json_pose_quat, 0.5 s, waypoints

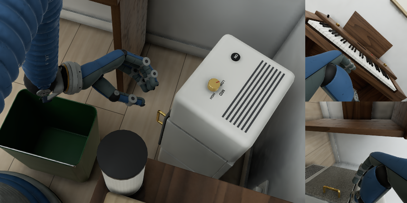R 590 -372 501, -7 -86 -50, 100 -8 0, 27, tips 26 48 198, 37 101 199, 7 102 200, -22 103 194. L 600 180 720, 36 -87 -33, -92 -39 5, 154, tips 26 17 196, 37 -167 198, 7 -168 200, -22 -169 194. Camera 131 -488 1441, 42 7 -90, 29 -96 6
{"right": {"position": [0.590, -0.372, 0.501], "rotation": [0.339, 0.636, 0.588, -0.367], "gripper": 0.027, "thumb": [0.026, 0.048, 0.198], "index": [0.037, 0.101, 0.199], "middle": [0.007, 0.102, 0.200], "ring": [-0.022, 0.103, 0.194]}, "left": {"position": [0.600, 0.180, 0.720], "rotation": [0.335, 0.688, -0.438, 0.472], "gripper": 0.154, "thumb": [0.026, 0.017, 0.196], "index": [0.037, -0.167, 0.198], "middle": [0.007, -0.168, 0.200], "ring": [-0.022, -0.169, 0.194]}}

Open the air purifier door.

{"right": {"position": [0.590, -0.372, 0.446], "thumb": [0.026, 0.048, 0.199], "index": [0.037, 0.101, 0.200]}, "left": {"position": [0.600, 0.180, 0.666], "index": [0.037, -0.167, 0.199]}}
